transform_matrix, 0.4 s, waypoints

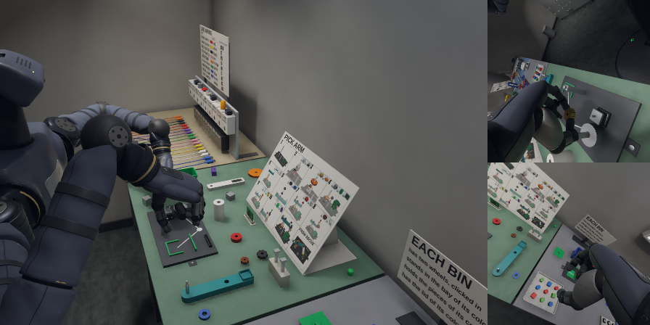R 420 -301 364, 0 0 -100, 98 19 0, 23, tips 14 21 124, 15 74 125, 6 43 74, -10 40 66, -21 39 59. L 376 210 109, 30 -10 -95, 31 95 0, 6, tips 17 -32 106, 19 -61 108, 7 -45 63, -10 -43 56, -22 -42 51. Base. Camera 426 -872 788, 17 87 -47, 98 -18 1
right matrix: -0.193 0.981 0.000 0.420 0.981 0.193 0.002 -0.301 0.002 0.001 -1.000 0.364; gripper: 0.023; thumb: 0.014 0.021 0.124; index: 0.015 0.074 0.125; middle: 0.006 0.043 0.074; ring: -0.010 0.040 0.066; little: -0.021 0.039 0.059
left matrix: -0.904 0.305 0.299 0.376 0.290 0.952 -0.095 0.210 -0.314 0.001 -0.950 0.109; gripper: 0.006; thumb: 0.017 -0.032 0.106; index: 0.019 -0.061 0.108; middle: 0.007 -0.045 0.063; ring: -0.010 -0.043 0.056; little: -0.022 -0.042 0.051
base: 0.000 0.000 0.000

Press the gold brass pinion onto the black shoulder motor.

right matrix: -0.193 0.981 0.000 0.421 0.981 0.193 0.002 -0.300 0.002 0.001 -1.000 0.364; thumb: 0.015 0.021 0.124; index: 0.015 0.073 0.125; middle: 0.006 0.044 0.073; ring: -0.010 0.041 0.065
left matrix: -0.904 0.306 0.299 0.374 0.290 0.952 -0.099 0.210 -0.315 -0.002 -0.949 0.055; gripper: 0.000; thumb: 0.017 -0.037 0.103; index: 0.020 -0.052 0.103; middle: 0.006 -0.045 0.063; ring: -0.011 -0.044 0.056; little: -0.022 -0.042 0.052
